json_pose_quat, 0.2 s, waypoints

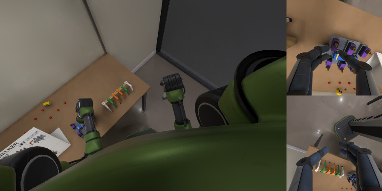R 316 -247 319, -13 2 -99, -88 45 12, 25, tips 0 -22 146, 12 21 147, -12 21 147. L 368 326 108, 2 9 -100, -65 76 6, 24, tips 0 21 145, 12 -21 146, -12 -20 146. Base. Camera 86 -18 1006, 36 -12 -93, -32 -95 0
{"right": {"position": [0.316, -0.247, 0.319], "rotation": [0.049, 0.523, -0.850, -0.042], "gripper": 0.025, "thumb": [0.000, -0.022, 0.146], "index": [0.012, 0.021, 0.147], "middle": [-0.012, 0.021, 0.147]}, "left": {"position": [0.368, 0.326, 0.108], "rotation": [0.025, -0.343, 0.938, 0.041], "gripper": 0.024, "thumb": [0.000, 0.021, 0.145], "index": [0.012, -0.021, 0.146], "middle": [-0.012, -0.020, 0.146]}, "base": [0.000, 0.000, 0.000]}

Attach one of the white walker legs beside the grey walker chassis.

{"right": {"position": [0.317, -0.246, 0.319], "thumb": [0.000, -0.022, 0.145], "index": [0.012, 0.020, 0.147]}, "left": {"position": [0.379, 0.314, 0.129], "rotation": [0.112, -0.511, 0.852, -0.015], "gripper": 0.022, "thumb": [0.000, 0.022, 0.145], "index": [0.012, -0.021, 0.147], "middle": [-0.012, -0.021, 0.146]}, "base": [0.000, -0.001, -0.001]}
